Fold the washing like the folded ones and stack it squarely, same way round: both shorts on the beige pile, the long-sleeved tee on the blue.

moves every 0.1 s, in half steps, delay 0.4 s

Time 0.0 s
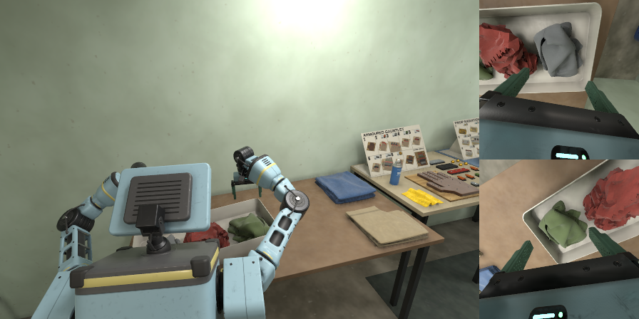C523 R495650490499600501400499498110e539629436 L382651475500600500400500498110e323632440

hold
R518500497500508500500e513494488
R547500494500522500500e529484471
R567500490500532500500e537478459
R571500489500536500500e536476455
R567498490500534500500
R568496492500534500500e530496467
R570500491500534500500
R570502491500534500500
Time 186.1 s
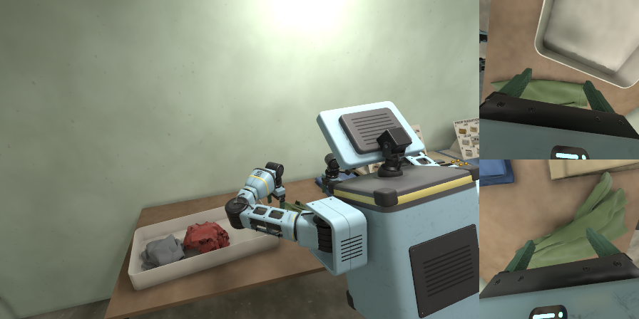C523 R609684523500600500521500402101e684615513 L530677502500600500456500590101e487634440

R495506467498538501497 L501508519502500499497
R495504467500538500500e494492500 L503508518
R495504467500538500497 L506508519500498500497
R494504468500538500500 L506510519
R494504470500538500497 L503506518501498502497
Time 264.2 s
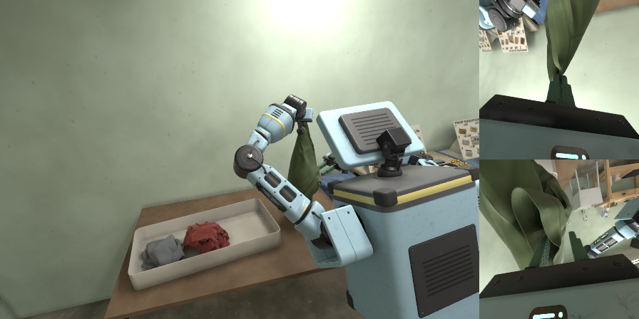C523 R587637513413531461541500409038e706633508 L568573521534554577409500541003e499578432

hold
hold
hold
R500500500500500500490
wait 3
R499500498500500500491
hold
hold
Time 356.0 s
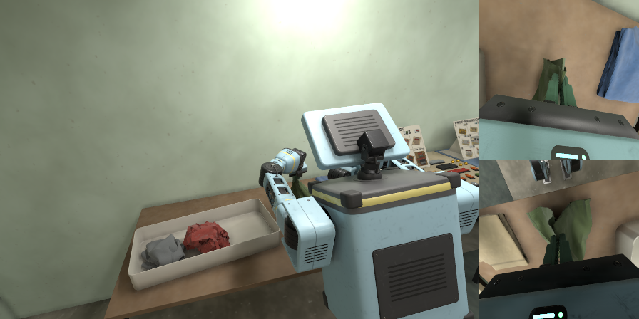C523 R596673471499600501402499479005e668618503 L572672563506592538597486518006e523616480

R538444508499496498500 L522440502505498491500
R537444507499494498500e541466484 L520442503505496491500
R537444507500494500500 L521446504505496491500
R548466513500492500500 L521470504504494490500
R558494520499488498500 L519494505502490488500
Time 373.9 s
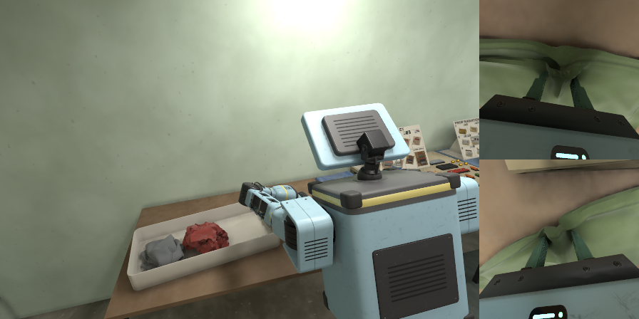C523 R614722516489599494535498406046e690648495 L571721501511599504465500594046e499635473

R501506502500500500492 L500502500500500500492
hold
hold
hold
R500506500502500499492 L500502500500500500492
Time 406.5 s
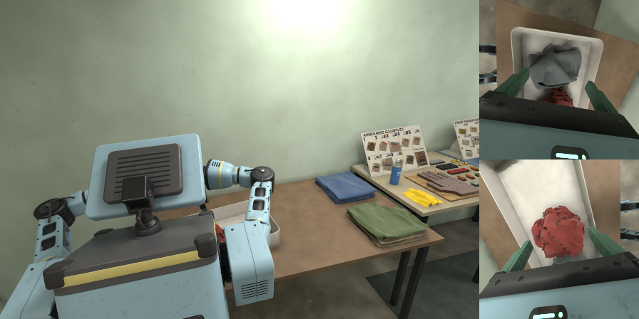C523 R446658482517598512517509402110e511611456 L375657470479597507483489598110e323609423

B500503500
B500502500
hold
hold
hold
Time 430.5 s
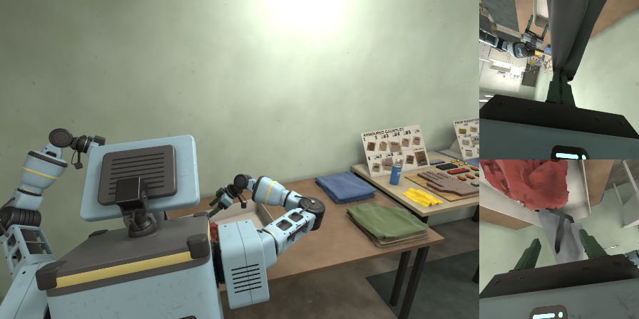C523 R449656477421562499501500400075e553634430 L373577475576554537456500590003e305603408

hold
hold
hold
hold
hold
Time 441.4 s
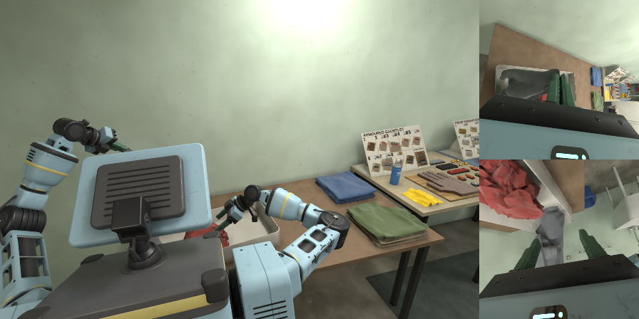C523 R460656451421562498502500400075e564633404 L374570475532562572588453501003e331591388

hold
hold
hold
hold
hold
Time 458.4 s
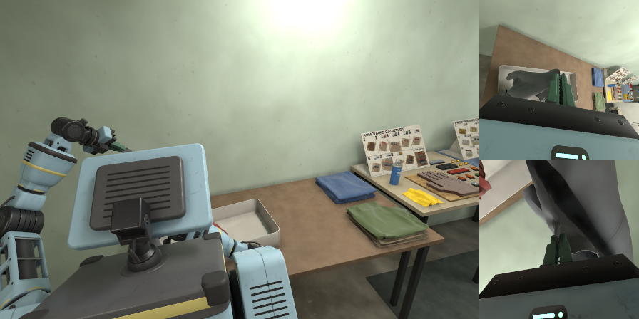C523 R404643468444519581420464453004e502671419 L374569473530562573589455502003e330590387

R532472504507486480500 L501498493500498506500
R536472503509486479500 L501498493500498506500
R535472501509486479500e549450510 L503498492500498504500
R533472502507486480500 L503498490500500504500
R533472502507486480500 L503498490500500506500
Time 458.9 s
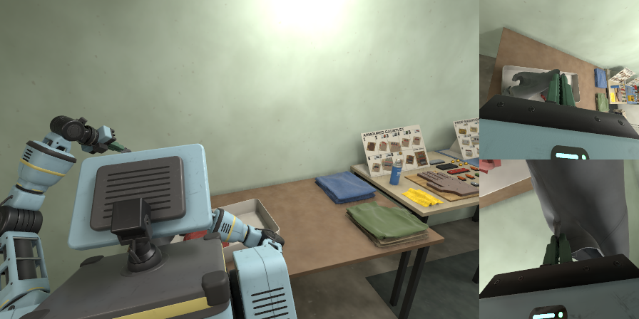C523 R414636469438525574422480441004e515660423 L374568471525563573591459504003e330589386

R532474504507486480500 L501498491500498506500
R532470504508486482500 L503494490500498504500
R533470502508486482500 L503496490500498504500
R535472501509486479500 L503498490499498507500
R535472501509486479500 L503498490499498507500
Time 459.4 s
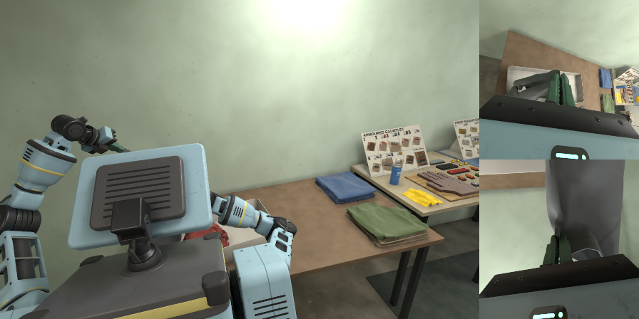C523 R423628469434532568428499431004e526648425 L374568469521564573593464505003e330588385

R535474501507486480500 L503496492
R529476503510486481500 L501498493500500504500
R522476502514488481500 L500500494
R518478501514488481500 L500500494
R515478500514488481500 L500498494499498503500
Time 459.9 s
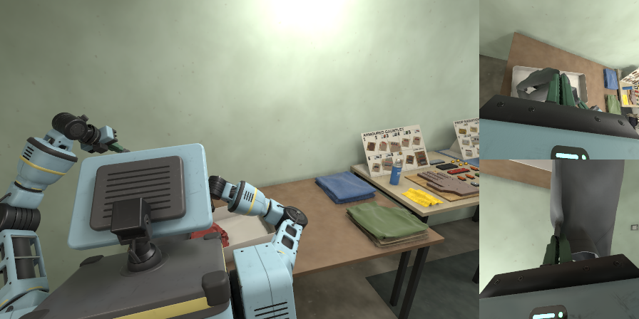C523 R432621470432540562439517423004e535637424 L375567466517566573595468507003e331586385

R515476500514488481500 L500498496
R516476502514488481500 L502498495500500504500
R516474502516488481500 L500500496
R515474500516488481500 L500500494499500503500
R515476500514488481500 L500500494499498503500
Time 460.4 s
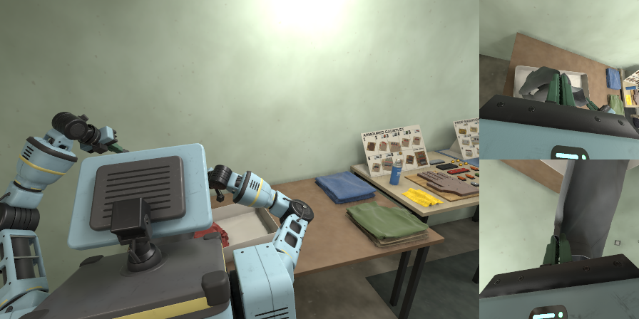C523 R437615470433544559453536420004e539630424 L375567465515567573595471507003e331585384

R515478500514488481500 L500498494
R517476500514490481500 L500498496499500503500
R517476500514490481500 L500498496499500503500
R517476500516488481500 L500498496
R517476500516488481500e509474494 L500498494500500504500
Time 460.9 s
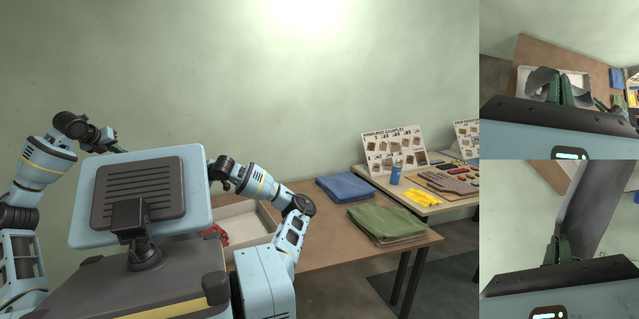C523 R441609470434548558470554421004e541624423 L375567463513568572596473508003e331585384

R518476501514488481500 L500498494
R516476502514488481500 L501498493
R516476502514488481500 L500500496499498503500
R515476500514488481500 L499500496
R515478500514488481500 L500500496499500503500
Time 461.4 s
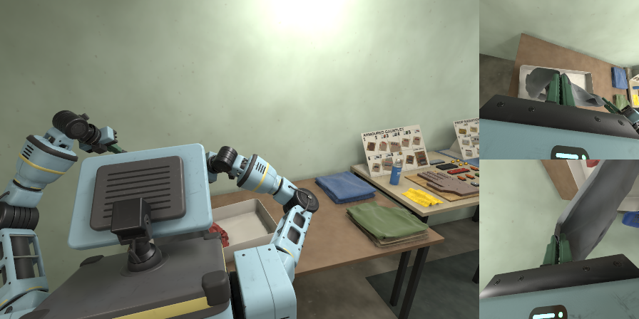C523 R446602471437552558489568428004e542618422 L375567462511569572597476508003e331584384

R518474501515490483500 L500500494500500504500
R518458501506494489500 L501498491500498504500
R517442500498500494500 L500500489500498504500
R517436500494502496500 L500500489500498504500
R518438501494504496500 L500500489500498506500
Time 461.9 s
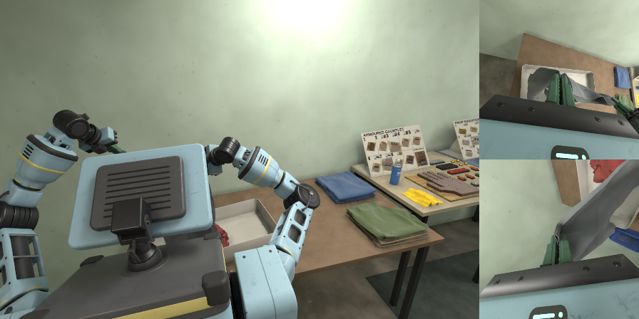C523 R450596471440555558510577437004e542613421 L375567461509570571597478509003e331583383

R518434501494504496500 L502498488502498506500
R522432500495504498500 L502500488501498504500
R519432499495502498500 L501500487500498504500
R517438500495502498500e481452490 L499500487500498504500
R511462500497502497500 L499500492500498504500
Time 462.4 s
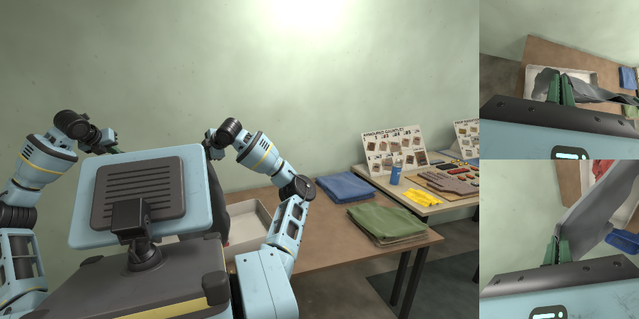C523 R455580471443560556512574434004e537602422 L376567458505570572598483511003e331582383

L499500496
hold
R503500503
hold
hold
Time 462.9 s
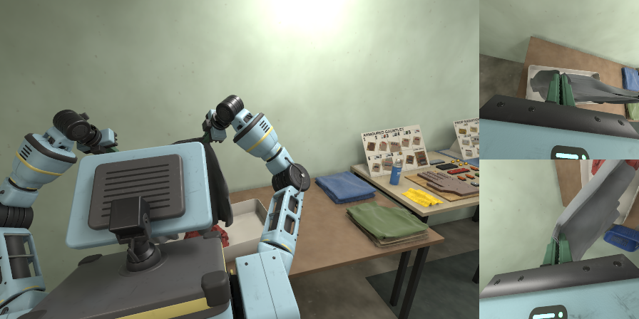C523 R458568471445563555513571431004e533592420 L376567456502570572598485512003e330581381

hold
hold
hold
B500499500
B500497500
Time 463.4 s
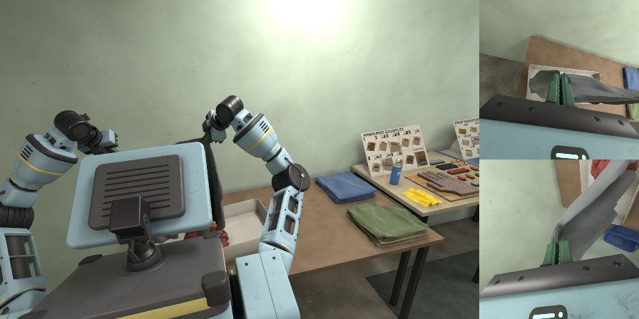C523 R458568471445563555513571431004e533592420 L376567456502570572598485512003e331581381

B500494500
B500492500
B500490500
R504500500 B500488500
B500486500
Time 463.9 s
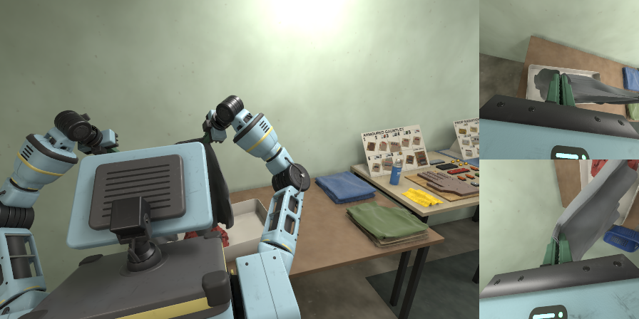C523 R459568471445563555513571431004e534592420 L377567456502570572598485512003e332581382

B500485500
B500483500
B500480500
B500478500
B500477500
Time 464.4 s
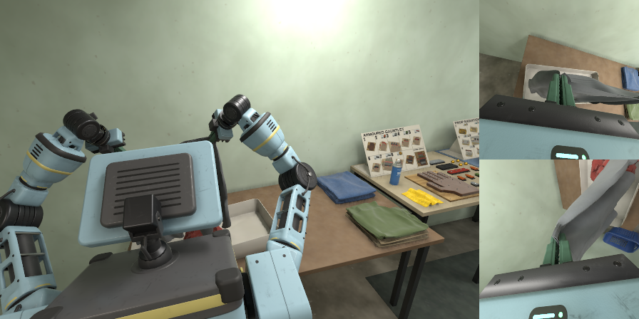C523 R466568472445563555513571431004e541592421 L384567457502570572598485512003e338581383

B500475500
B499473500
B499472500
B500470500
B500469500
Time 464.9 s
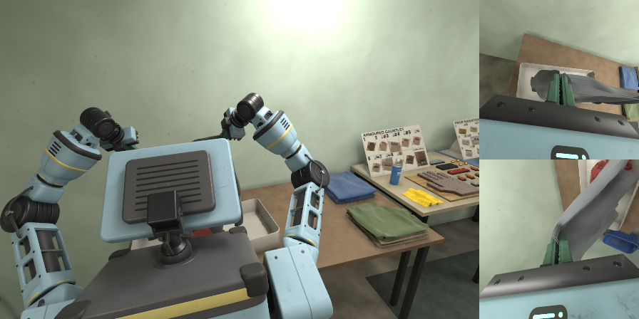C523 R478568474445563555513571431004e552592424 L396567459502570572598485512003e350581385

B500467501
B500466501
B500465500
B500464500
B500463500
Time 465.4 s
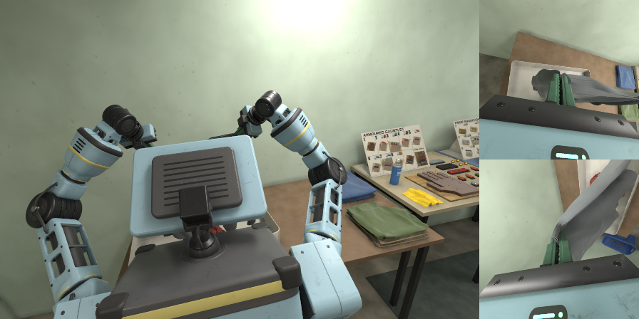C523 R493568477445563555513571431004e568592426 L411567462502570572598485512003e366581387

B500462500
B500461500
B500460500
B500460500
B500459500
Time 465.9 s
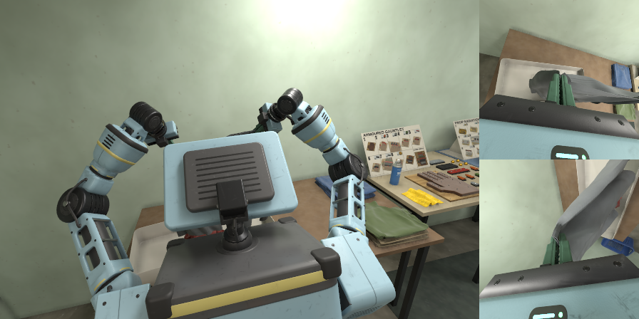C523 R513568481445563555513571431004e587592430 L431567465502570572598485512003e385581391

B500459500
B499459500
B499459500
B500459500
B500459500
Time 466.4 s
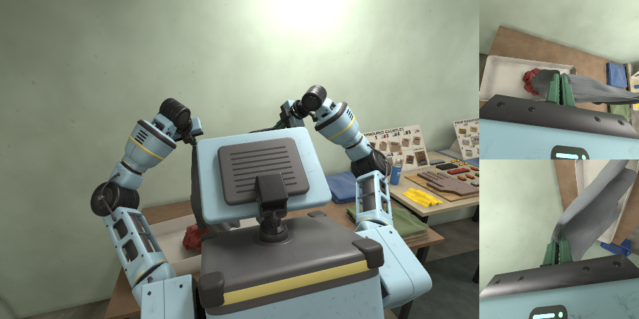C523 R534568484445563555513571431004e609592434 L452567469502570572598485512003e407581395

B500459501
B500459501
B500460500
B500461500
B500461500
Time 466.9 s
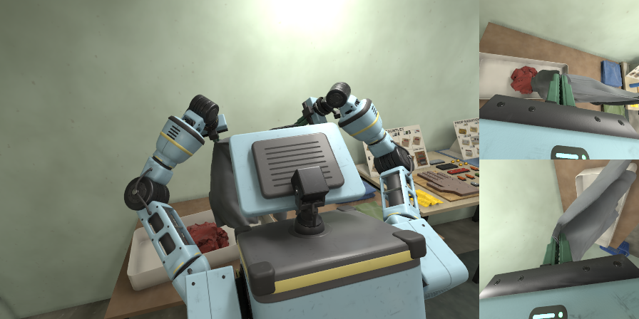C523 R556568488445563555513571431004e630592438 L474567473502570572598485512003e428581398

B500461500
B500463500
B500464500
B500465500
B500466500
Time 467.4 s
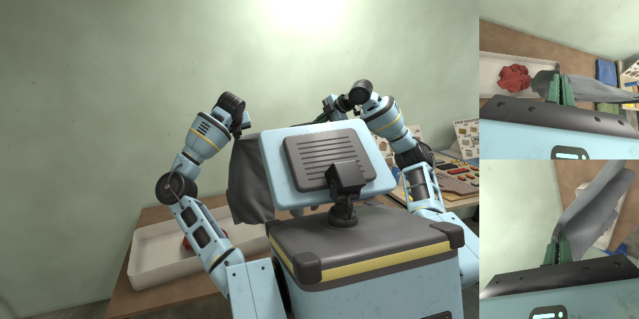C523 R577568492445563555513571431004e651592441 L495567477502570572598485512003e449581402

B500467500
B500469500
B499470500
B499471500
B500473500
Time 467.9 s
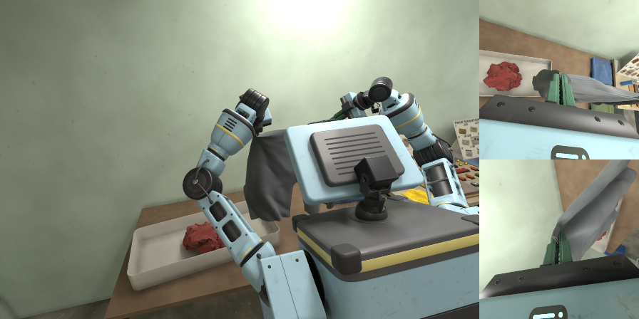C523 R595568495445563555513571431004e670592445 L513567480501570572598485512003e467581405

B500475500
B500477500
B500478501
B500480501
B500482500
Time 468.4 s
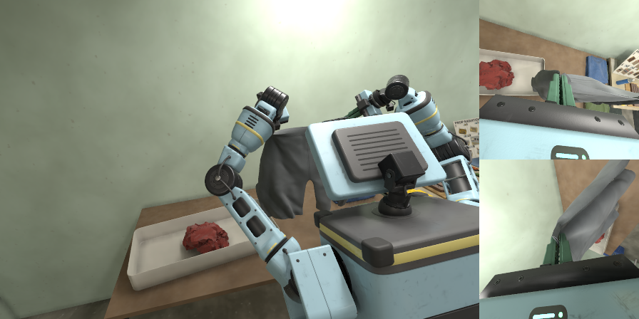C523 R610568498445563555513571431004e685592447 L528567482501570572598485512003e482581408

B500484499
B500486500
B500489500
B500491500
B500493500
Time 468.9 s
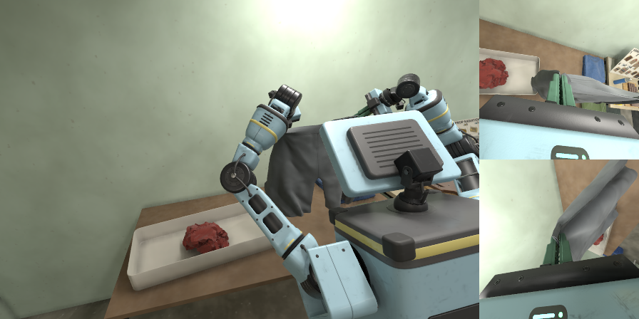C523 R620568500445563555513571431004e695592449 L538567484501570572598485512003e493581410

B500494500
hold
hold
hold
R497500499 L497500499
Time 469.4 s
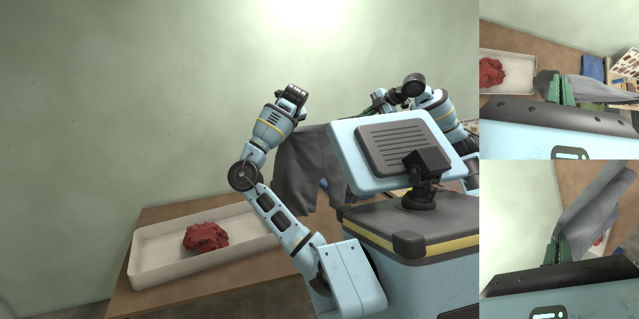C523 R625568501445563555513571431004e699592450 L543567485501570572598485512003e497581411

hold
hold
hold
hold
hold
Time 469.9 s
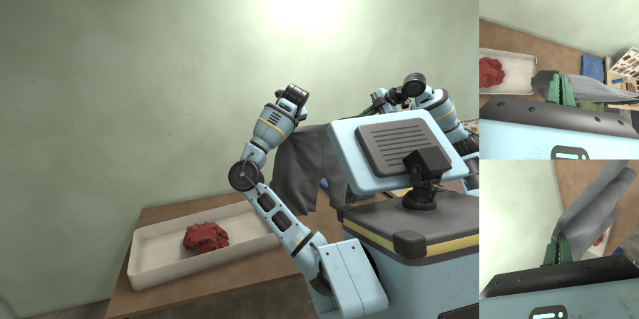C523 R624568500445563555513571431004e699592450 L543567485501570572598485512003e497581411

hold
hold
hold
R504508488 L500506485
R507518474502502499500 L503514471
